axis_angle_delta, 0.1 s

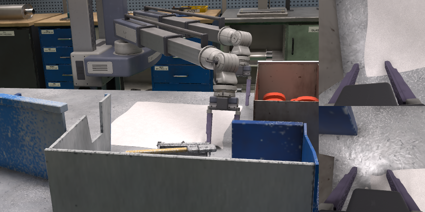R 572 -949 22, -3 -35 -94, -100 5 1, 66. L 592 -554 23, -3 -35 -94, -100 5 1, 58. Camera 699 -2167 550, -24 92 -31, 97 23 -5

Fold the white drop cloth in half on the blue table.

right position: 0.0 0.1 -0.8
left position: -0.1 0.0 -0.9; rotation: -0.88 0.45 -0.17 0.1
